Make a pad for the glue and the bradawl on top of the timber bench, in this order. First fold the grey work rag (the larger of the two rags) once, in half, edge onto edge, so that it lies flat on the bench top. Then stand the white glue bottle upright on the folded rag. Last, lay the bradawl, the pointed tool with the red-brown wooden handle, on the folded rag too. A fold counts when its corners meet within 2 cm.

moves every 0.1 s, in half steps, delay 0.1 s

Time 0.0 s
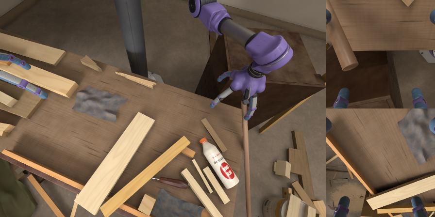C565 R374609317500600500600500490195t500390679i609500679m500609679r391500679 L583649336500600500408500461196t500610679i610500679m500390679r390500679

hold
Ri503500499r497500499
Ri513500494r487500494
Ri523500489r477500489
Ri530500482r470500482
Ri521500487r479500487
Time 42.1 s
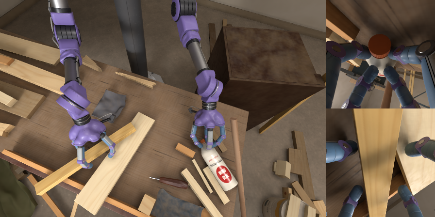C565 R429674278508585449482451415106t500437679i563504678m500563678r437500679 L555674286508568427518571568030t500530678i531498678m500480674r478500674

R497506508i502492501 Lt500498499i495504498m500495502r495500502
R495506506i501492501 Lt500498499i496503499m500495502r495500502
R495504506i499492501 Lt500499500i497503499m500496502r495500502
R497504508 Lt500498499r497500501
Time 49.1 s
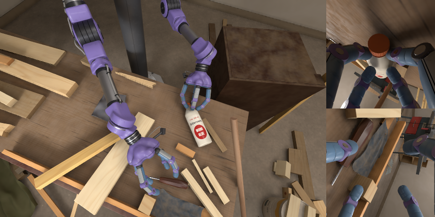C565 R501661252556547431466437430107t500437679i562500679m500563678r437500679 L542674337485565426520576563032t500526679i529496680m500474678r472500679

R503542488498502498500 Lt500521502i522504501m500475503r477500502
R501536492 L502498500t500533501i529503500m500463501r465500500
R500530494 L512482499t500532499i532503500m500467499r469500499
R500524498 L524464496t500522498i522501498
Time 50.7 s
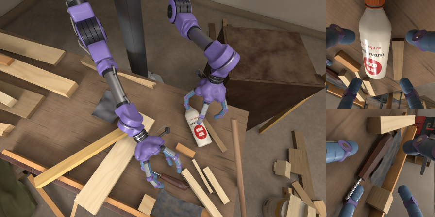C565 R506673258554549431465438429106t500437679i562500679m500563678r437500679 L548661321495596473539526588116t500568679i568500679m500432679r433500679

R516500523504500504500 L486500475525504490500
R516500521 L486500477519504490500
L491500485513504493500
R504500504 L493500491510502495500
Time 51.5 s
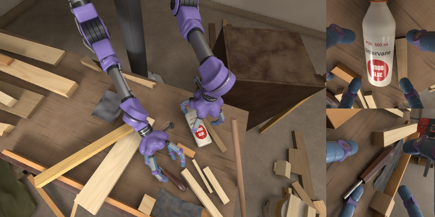C565 R510673263553551432467439428106t500437679i562500679m500563678r437500679 L545661316503600494544505590116t500568679i568500679m500432679r433500679

hold
hold
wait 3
R498502496t500511500i489500500m500490501r511500500
R493502493t500512500i488500500m500489501r512500500
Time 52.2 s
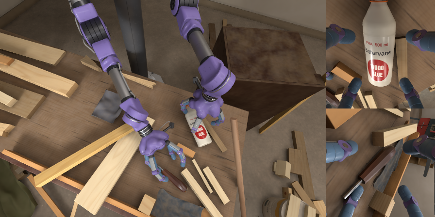C565 R510673262553551432467439428102t500440679i560500679m500561679r440500679 L545661316503600493544505589116t500568679i568500679m500432679r433500679

R491502491t500512500i488500500m500488500r512500500
R491502491t500512500i487500500m500487500r512500500
R493504491502502502500t500512500i488500500m500487500r512500500
R493504489t500512500i487500500m500487500r500500499
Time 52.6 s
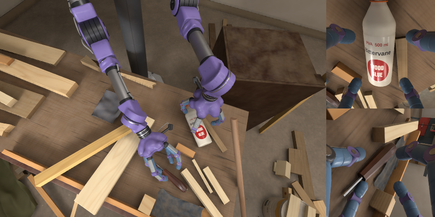C565 R508674260552552432466440428068t500457679i543500679m500545679r455500679 L545661316503600493544505589116t500568679i568500679m500432679r433500679

R495502490t500512500i487500500m500487500r496500500
R497506492t500512500i487500500m500487500r495500500
R500504494t500512499i487500499m500487499
R500504494t500502499i496500498m500496498r506500499
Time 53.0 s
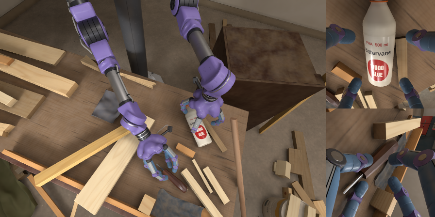C565 R507675259552552432466440428037t500473679i528500679m500529679r452500679 L545661316503600493544505590116t500568679i568500679m500432679r433500679

R500504496500502500500t500504497i492500496m500492496r514500497
R500504494t500503500i497500500m500496500r510500500
R500504494t500502501m500498501r510500501
R500502494t500501502m500499502r509500502 L500504500
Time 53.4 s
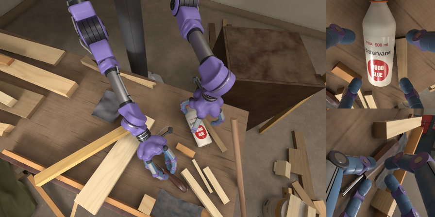C565 R507676257551552432466440428028t500476678i523500678m500524678r464500679 L545661316503600493544505590116t500568679i568500679m500432679r433500679

R500504496t500501501r511500501 L502522496498500500500
R500504494t500501500i499500500m500499500r502500499 L505540492
R499504492500502502500t500505498i494500498m500493497r504500497 L505546490498498500500
R500504494i494500497r504500497 L503542492
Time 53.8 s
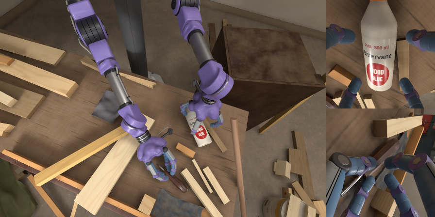C565 R507677256551552431465439428024t500478678i521500678m500522678r471501678 L546668315502600493544505590116t500568679i568500679m500432679r433500679

R500506496t500503499i495500499m500496499r502499499 L502538496
R498506494502500500500 L502534498
R500506494i499500500r501498499 L502528496498500498500
R500508498i499500499m500499499r502498499 L502526496
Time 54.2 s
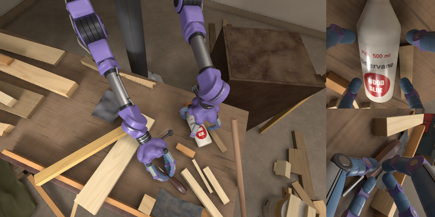C565 R507677255551553432465440428018t500480678i516500677m500518677r473503677 L546676314503600492544506590116t500568679i568500679m500432679r433500679

R498508500500502500500 L500520498
L502514498
R496508502t500502499i499500499m500499499r502497499 L500508500
R496510502i498500499m500498499r503497499
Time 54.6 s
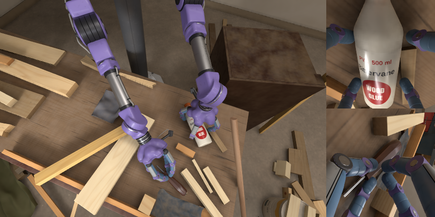C565 R507677255550552431464440428016t500480677i515500676m500516676r473503677 L546679314503600492544506590116t500568679i568500679m500432679r433500679

hold
Rt500503499i498500500r504496499
Rm500499500
hold
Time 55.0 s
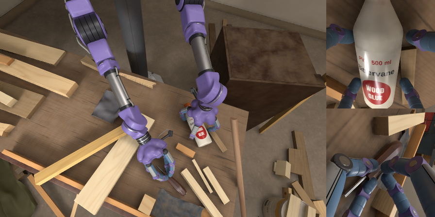C565 R507678255550552431465440428014t500481677i513500675m500515675r474505677 L546679314503600492544506590116t500568679i568500679m500432679r433500679

Rt500501499i501500500m500501500r502496499
Ri502500501m500502501r501495500
Rt500499500i504500501m500503501r499495500
Ri503500501r500496500
R499506506t500501500i500501500m501500500r502496499 Lt500495500i495500500m500505500r505500500
